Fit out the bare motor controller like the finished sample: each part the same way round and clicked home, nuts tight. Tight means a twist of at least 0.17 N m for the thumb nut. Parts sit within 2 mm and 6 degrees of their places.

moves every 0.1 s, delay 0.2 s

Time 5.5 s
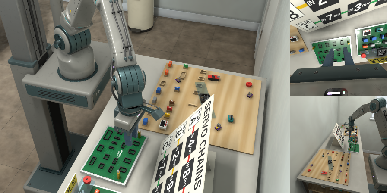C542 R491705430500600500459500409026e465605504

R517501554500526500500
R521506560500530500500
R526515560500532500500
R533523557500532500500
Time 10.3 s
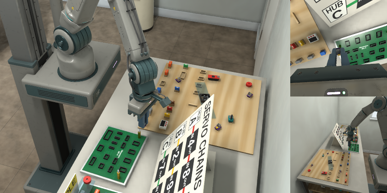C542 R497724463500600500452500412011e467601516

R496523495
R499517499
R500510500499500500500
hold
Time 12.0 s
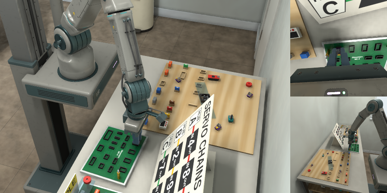C542 R494737458499600500466500406011e470608504

R500506500
R501508500
R501511500
R500511500
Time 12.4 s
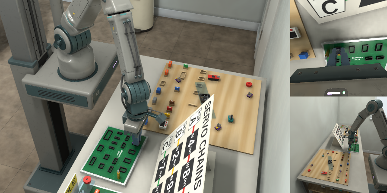C542 R494738458500600500466500406011e470608504

hold
hold
R500504500
R500499500501500500510
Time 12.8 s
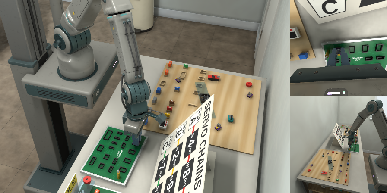C542 R494738458500600500466500406011e471608503

R500497500500500500507
hold
hold
hold
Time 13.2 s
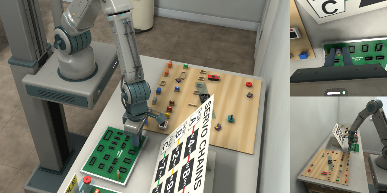C542 R494738458500600500466500406017e470608504

hold
R500495500
R500488500
R500478501
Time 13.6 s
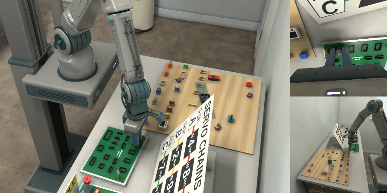C542 R494737458500600500466500406018e470608504

R501472503
R506477511500502500500
R511486522501504500508
R518495538501507500500
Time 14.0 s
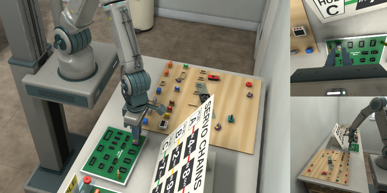C542 R494728459500600499466499406018e467604509

R523499550500510500500
R527500557500511500500
R528500559500512500500
R528500559501512500500
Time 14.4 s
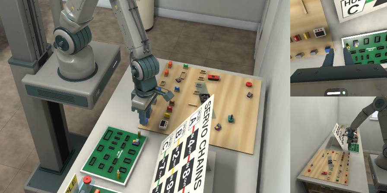C542 R502726475500600500456500410026e466601518

R528500559501511500500
R529500559500511499500
R529501560500512499500
R528504560501512500500
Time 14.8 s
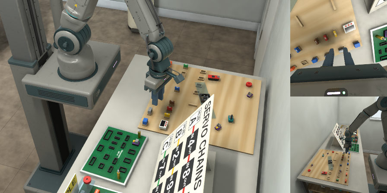C542 R512726497499600500443500418026e469599530

R528507559501512500500
R528510559500512500500
R527512559500511500500e519511531
R524512553501510500500e518512529
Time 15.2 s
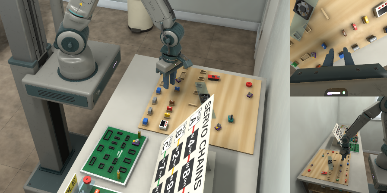C542 R525728524500600500429500430026e473600541

R520511544501509499500
R514507528500506499500
R508503515
hold
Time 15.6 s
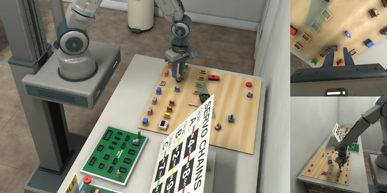C542 R534733545500600500420500441026e480604553

R500500501501500500500
hold
hold
R500503499
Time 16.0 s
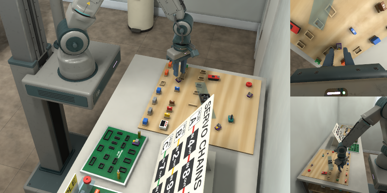C542 R535733547499600500419500441026e482605555

R500507498500501500500
R500513498
R500515498500501500500
R500514499
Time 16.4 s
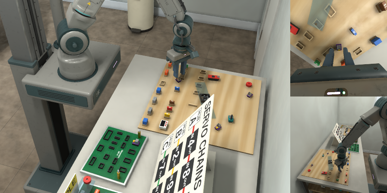C542 R535735547499600500418500442026e483606555

R500510499
R500505500
hold
R500500500
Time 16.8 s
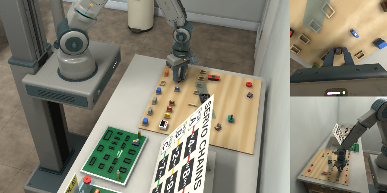C542 R535740546499600500418500442026e487609555

R500500500500500500474
hold
hold
hold
hold
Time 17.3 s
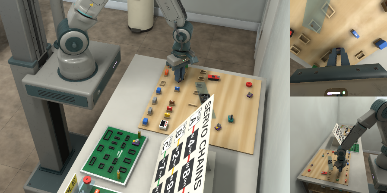C542 R536740546499600500418500442011e487609555

hold
R500495500
R500488499
R498476496
R495467490500498500500
R489463476500495500500
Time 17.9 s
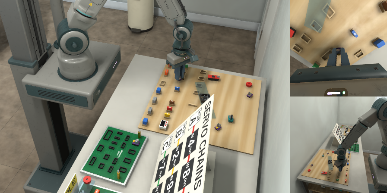C542 R536737546500600500418500443011e485608555

R482467461500493500500
R476478448500492500500
R473489442500490500500
R472497439500489501500
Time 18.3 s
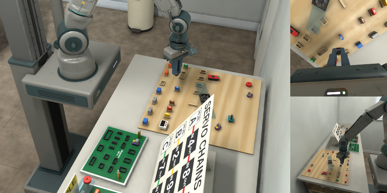C542 R530723534500600500423500436011e474600549

R471500438499489501500
R471500438499489500500
R471500439499489500500
R472500439500489500500
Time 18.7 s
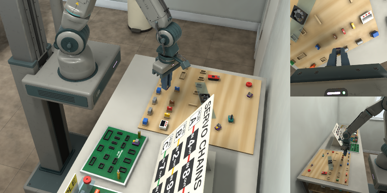C542 R519722509500600500433500425011e468598539

R472500439500489501500
R472500439499489501500
R471500439499489500500
R471502439499489500500
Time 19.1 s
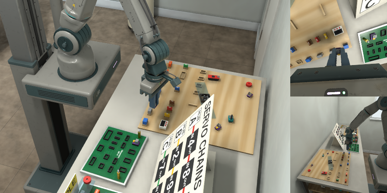C542 R507722484500600501446500416011e466598528

R472505440500489500500
R475513446500490500500
R479520454499492500500
R486525470499494500500
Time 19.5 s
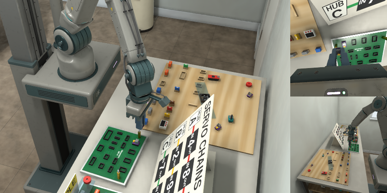C542 R496723459500600501460501408011e466601515

R493525485
R497518495
R500510499
hold
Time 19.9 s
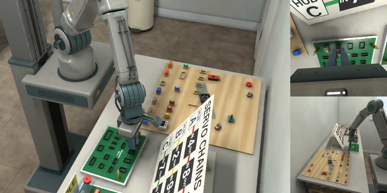C542 R490733448500600501466501406011e468608503

hold
hold
R500500501
R500501502
R500504502
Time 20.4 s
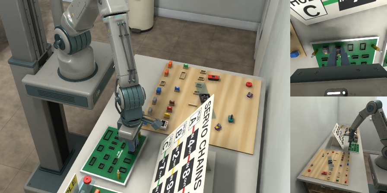C542 R491735448500600500466500406011e469609501

R500507501
R499507501
R499505501
R500502501
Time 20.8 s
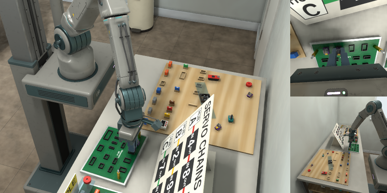C542 R491737449500600500466500406011e469610501

R502502500
R502502499
R501502498
R499502499
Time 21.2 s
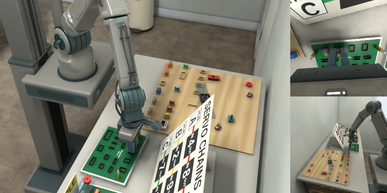C542 R491737449500600500466500406011e470610500

R498503499
R499505500
R501506500
R501508501
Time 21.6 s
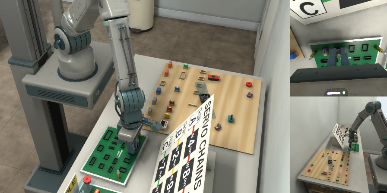C542 R490738448500600500466500406011e470610500

R501511501
hold
hold
R500505500
R500501501500500500510
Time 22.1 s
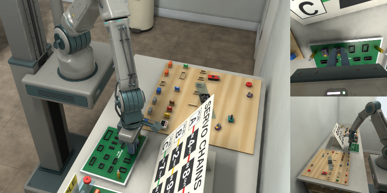C542 R490738448500600500466500406011e470611499

R500500500500500500507
R501499500
hold
hold
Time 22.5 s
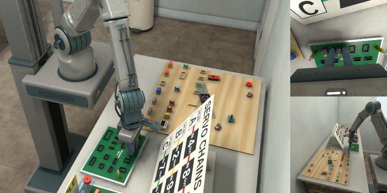C542 R490739449500600500466500406017e470611499

hold
R500495500
R500488501e500495508
R502477504500502500500
R506470509500506500508
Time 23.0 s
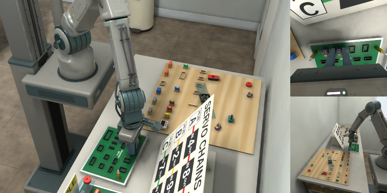C542 R491738449500600500466500406018e470610500

R515475521500516500500
R525485535500526500500
R535494547501535500500
R539498551501539500500
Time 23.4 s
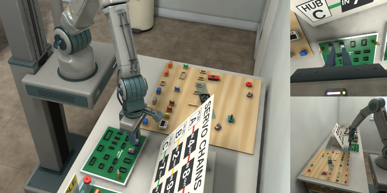C542 R493728453500600500456500410018e469605508

R543500551501541500500
R547500548500542500500
R554500539500542500500
R560501528500542500500
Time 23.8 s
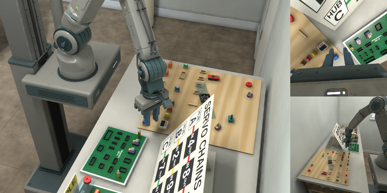C542 R509726472500600500417500444026e475603523

R565504514501542500500
R567507503500542499500
R567510494500542499500
R565512491500541499500
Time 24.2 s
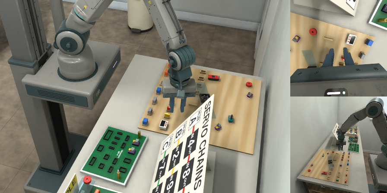C542 R533726485499600500400499501026e489610534

R559513489500537499500
R550511490500531499500
R532507492500521499500
R516504495500511499500
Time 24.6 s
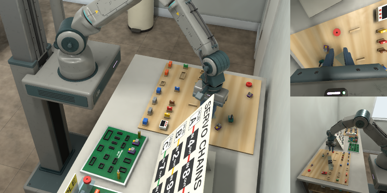C542 R556730483499600500414499550026e507627536

R506501497500504499500
hold
hold
hold
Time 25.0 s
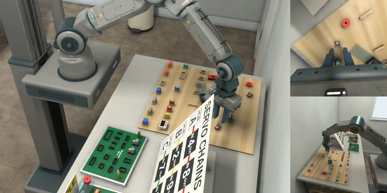C542 R568733480500600500430500571026e512635535

hold
hold
R499504499500501500500
R499508498
R499513497
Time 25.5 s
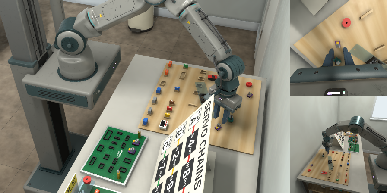C542 R568733480500600500430500571026e512635535

R500515498e506510500
R499514499
R500511500
R500505500500501500500
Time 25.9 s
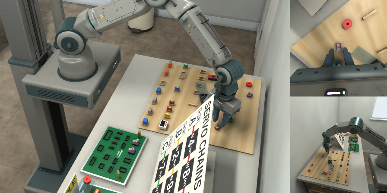C542 R568738479500600500430500572026e513638534

hold
R500500500
R500500500500500500474
hold
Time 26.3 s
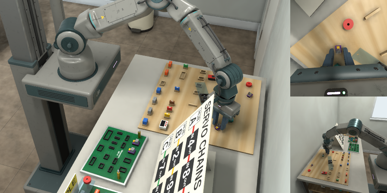C542 R568741479500600500431500572026e514639534

hold
hold
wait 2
R500495500
R499488500
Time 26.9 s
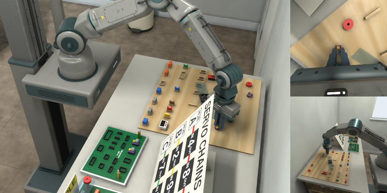C542 R568741479500600500431500572011e514640534

R496476501500501500500
R490467504500502500500
R477463509500506500500
R463466514500511500500
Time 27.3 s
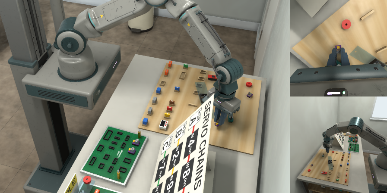C542 R567734480500600500432500573011e513637535

R451476518500514501500
R444488521500516501500
R441497521501517501500
R439499519501517500500
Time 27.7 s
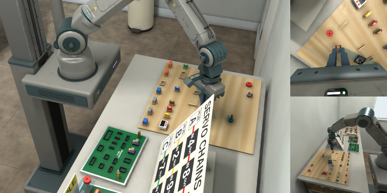C542 R554723485500600500442500581011e503622542

R438500515500517501500
R438500511500517501500e469478511
R439501500500517501500e474482503
R441501486500517501500
